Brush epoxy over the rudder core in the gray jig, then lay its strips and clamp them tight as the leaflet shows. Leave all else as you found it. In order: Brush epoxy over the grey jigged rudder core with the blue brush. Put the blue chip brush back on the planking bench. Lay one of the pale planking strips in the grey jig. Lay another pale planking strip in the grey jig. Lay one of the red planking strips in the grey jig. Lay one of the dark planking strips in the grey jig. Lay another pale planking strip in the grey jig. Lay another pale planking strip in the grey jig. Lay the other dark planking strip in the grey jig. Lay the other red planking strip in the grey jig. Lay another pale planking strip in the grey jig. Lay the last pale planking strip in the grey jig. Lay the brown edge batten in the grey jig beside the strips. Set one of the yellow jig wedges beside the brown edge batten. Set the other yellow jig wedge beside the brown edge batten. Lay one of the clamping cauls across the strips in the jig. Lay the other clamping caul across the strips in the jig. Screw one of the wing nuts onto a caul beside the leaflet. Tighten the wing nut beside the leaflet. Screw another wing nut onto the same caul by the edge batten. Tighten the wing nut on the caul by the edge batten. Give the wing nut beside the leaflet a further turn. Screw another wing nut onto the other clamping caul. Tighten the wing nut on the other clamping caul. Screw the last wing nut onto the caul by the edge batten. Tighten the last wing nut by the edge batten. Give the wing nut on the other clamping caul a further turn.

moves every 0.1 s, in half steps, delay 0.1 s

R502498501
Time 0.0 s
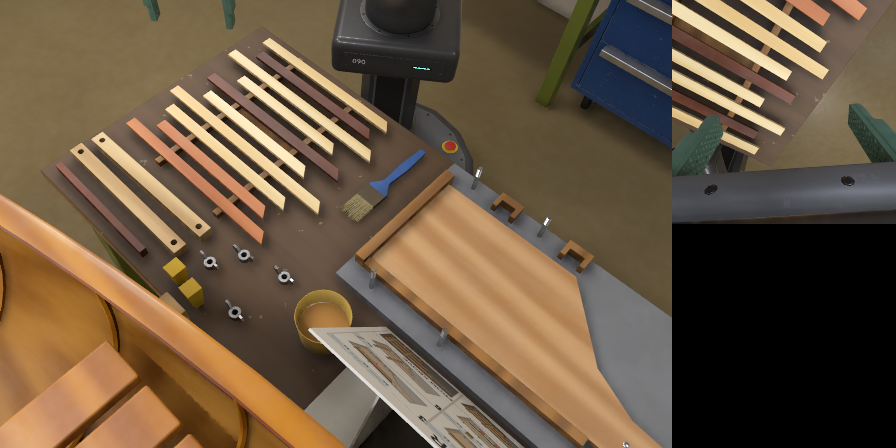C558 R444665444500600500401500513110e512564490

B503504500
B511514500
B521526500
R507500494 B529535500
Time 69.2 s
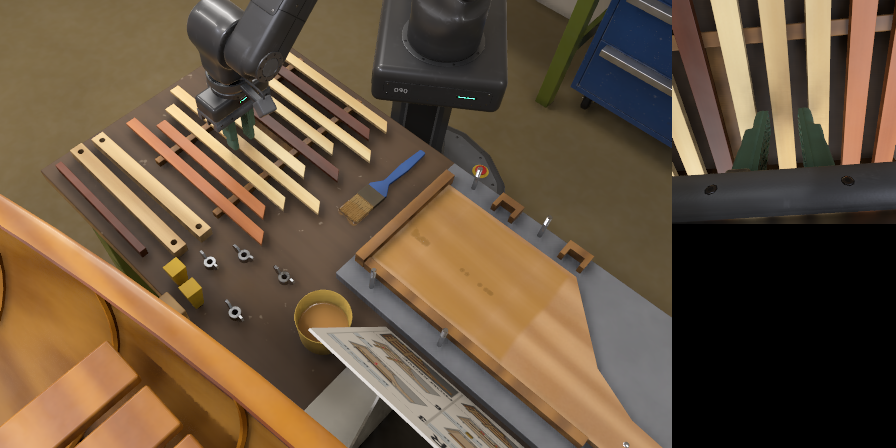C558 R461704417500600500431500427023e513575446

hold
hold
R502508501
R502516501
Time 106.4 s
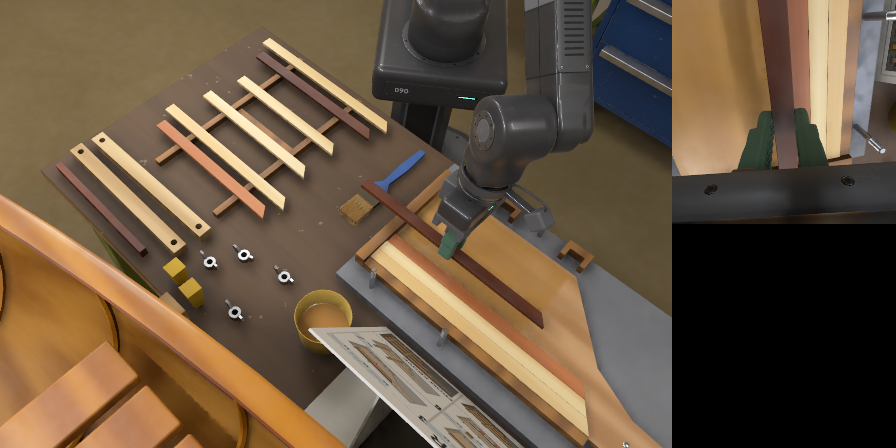C558 R547695355485598486432480429017e563575429

R561514442496500501500
R541520462
R521520480
R507512494
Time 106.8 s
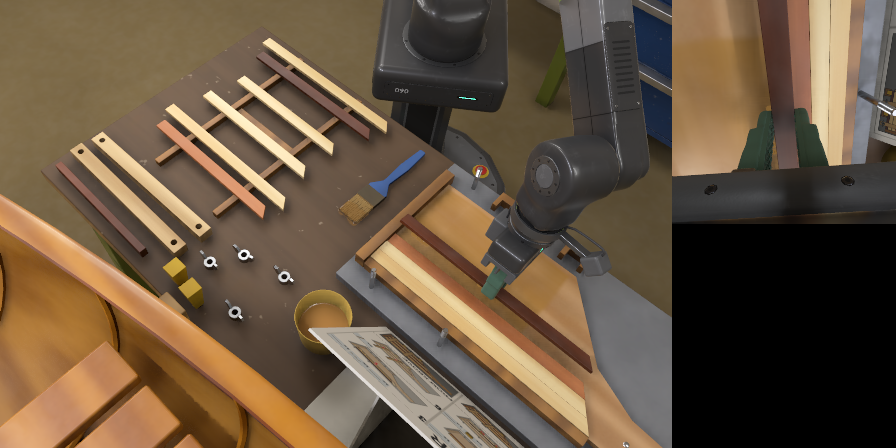C558 R558698344484597484433478430017e569581422

hold
R499498502
hold
hold
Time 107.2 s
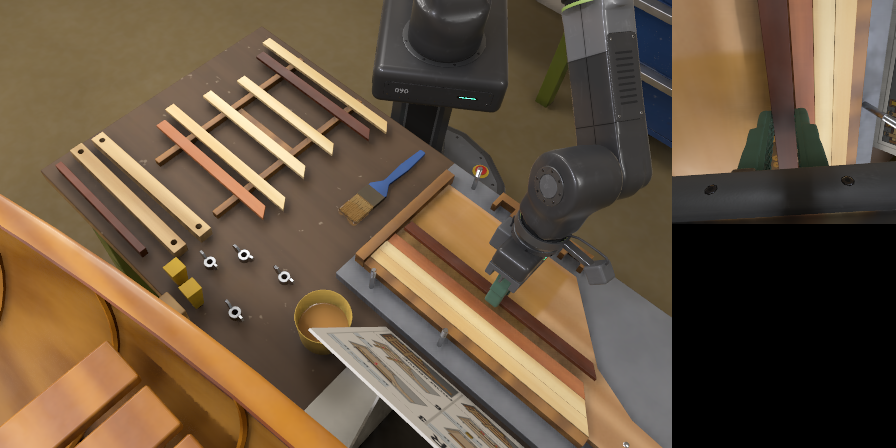C558 R559699343485597484433478429017e569581422

hold
R499498502
R497498503
hold
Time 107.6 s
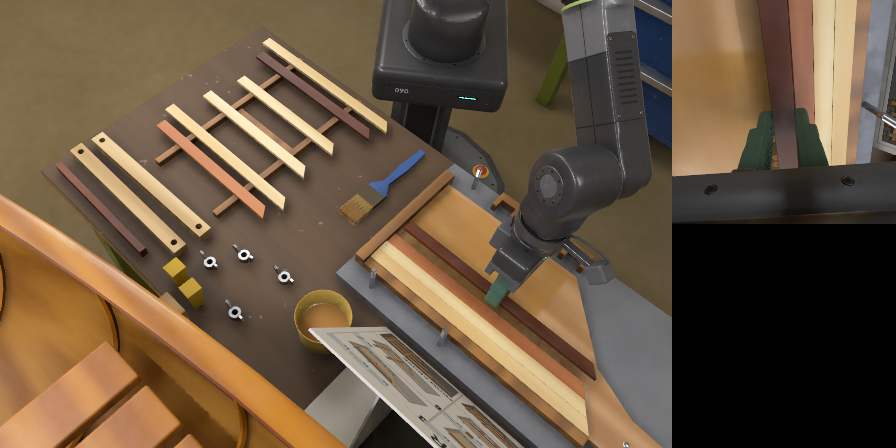C558 R558699343484597484433478429017e569581422

hold
hold
R495510505
R491522507500498500500
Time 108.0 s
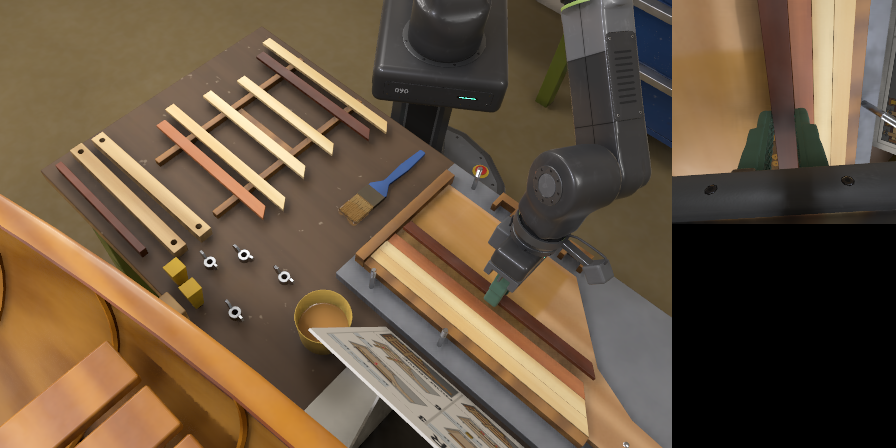C558 R558699343485597484433478429017e569581422

R491518507
R493508504500500500515
R495500504500500500506
hold
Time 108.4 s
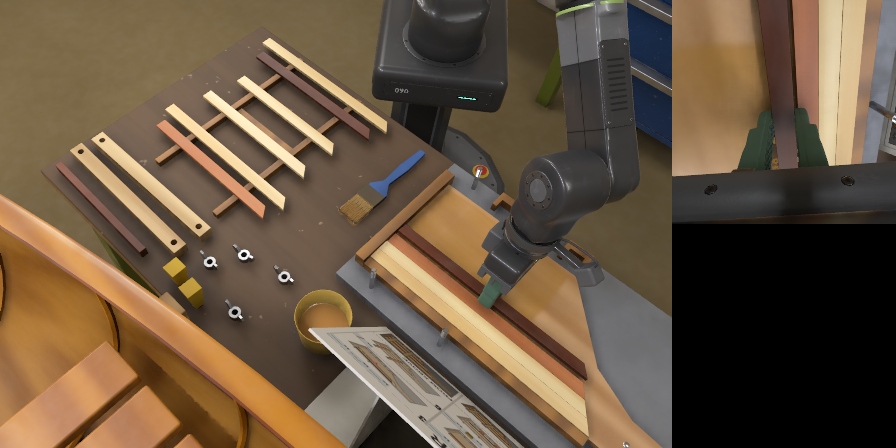C558 R557703344485598484433478429019e568582421

hold
hold
hold
hold
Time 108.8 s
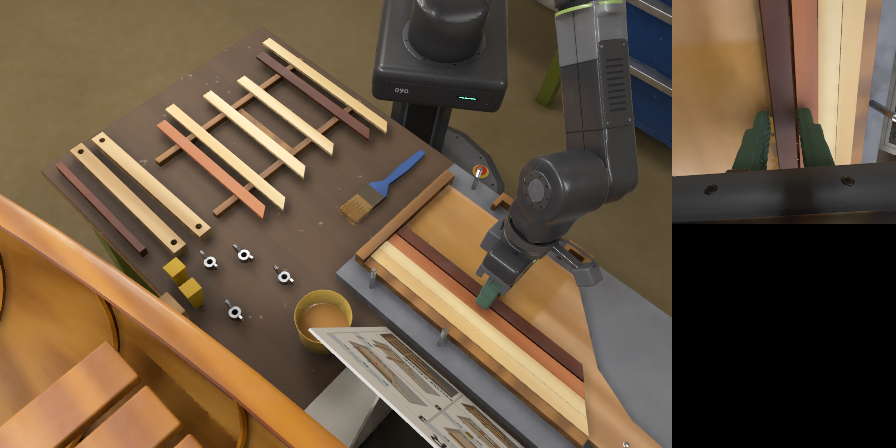C558 R557703344485598484433478429023e568582421

hold
hold
R498498499
R495498497
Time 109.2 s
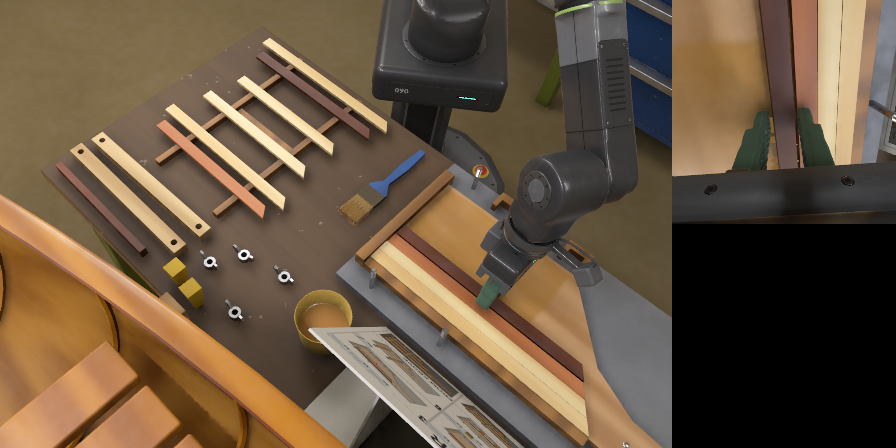C558 R556703344485598484433478429023e568582421

R493500496
R493500498
R499500504
R502496508
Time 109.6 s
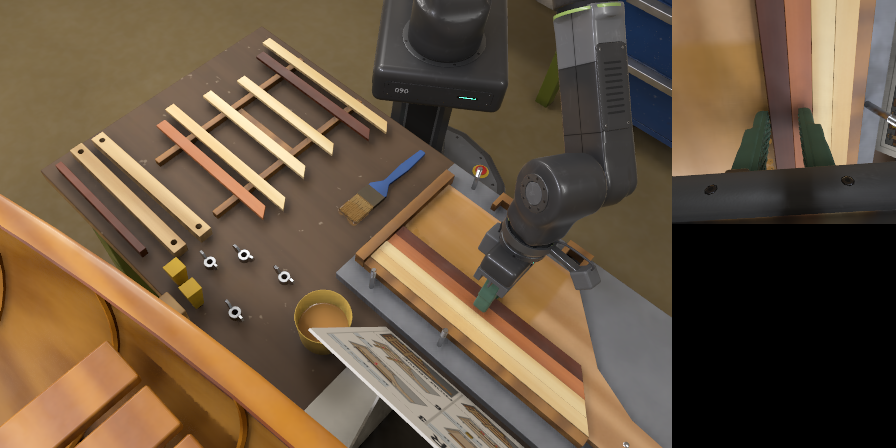C558 R556703343485598484433478429024e568583420

R499482511
R493468512
R491468511
R494476508
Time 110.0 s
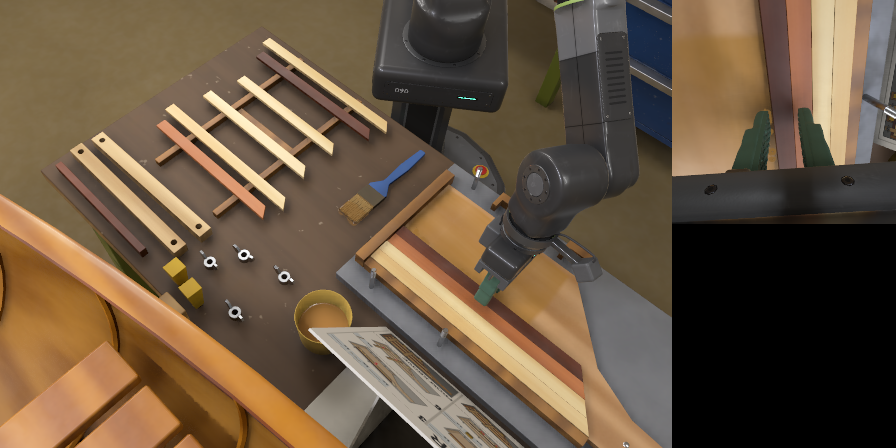C558 R555699345485597484433478429023e567580424

hold
R499496502
hold
hold
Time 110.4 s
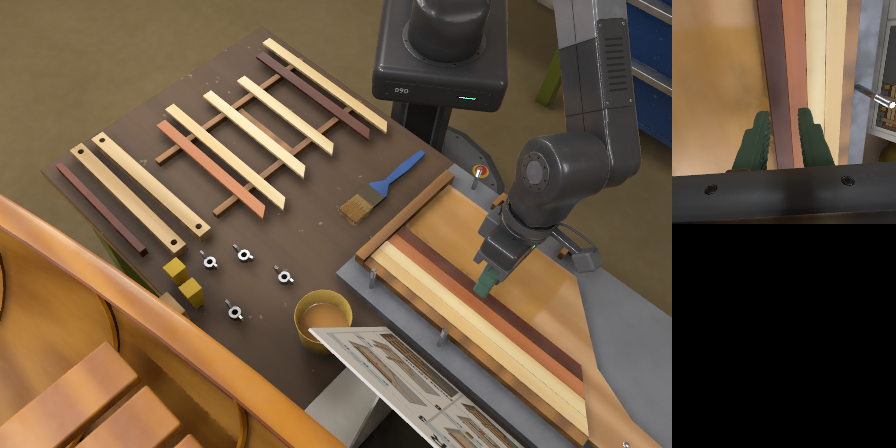C558 R554697346485598484433478429023e566579425

R487498527
R471498552
R459498576
R452500588501500498500
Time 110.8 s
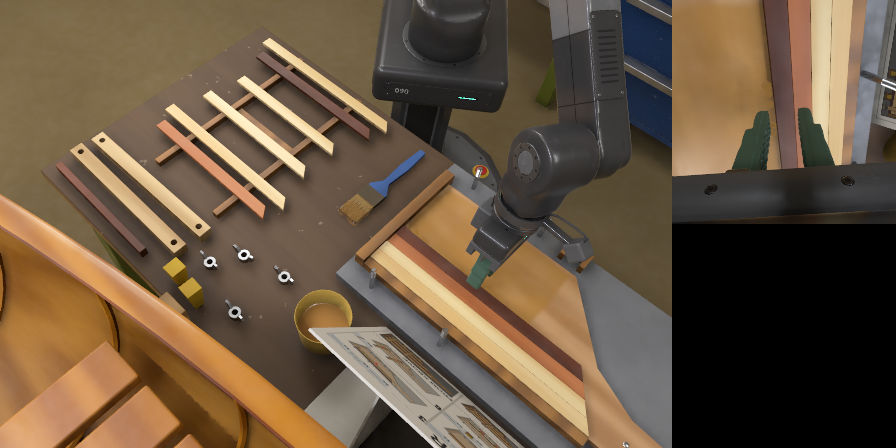C558 R550697353485597484433478429023e564575430

R447498594505500495500
R448498596505500495500
R450500595505500496500
R450500597505500496500
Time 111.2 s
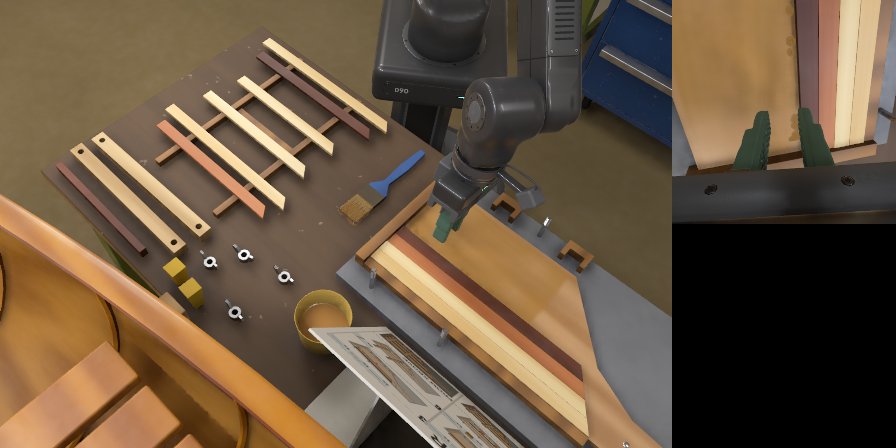C558 R539697373488598486433482428023e557568441

R448498596505500496500
R448498596507502496500
R450500595507500496500
R450500595505500496500
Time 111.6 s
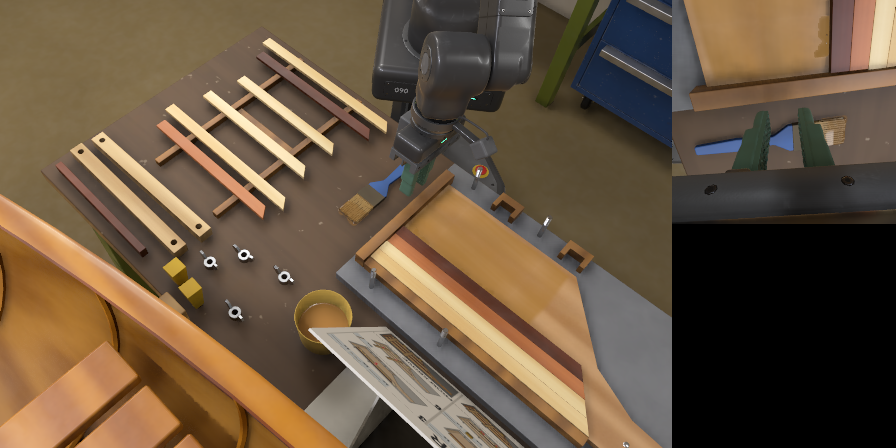C558 R528697394491599490432487428023e551563452

R450500595505500496500
R450500595505500496500
R450498595505500496500
R450498595505500496500
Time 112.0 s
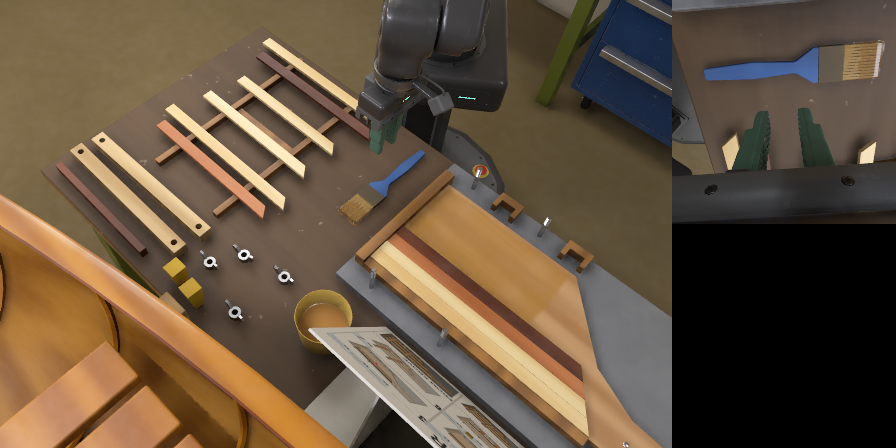C558 R517697415495600493432492427023e547560462

R450500595507500496500
R447502594507502496500
R449508591505500496500
R451514591505500496500
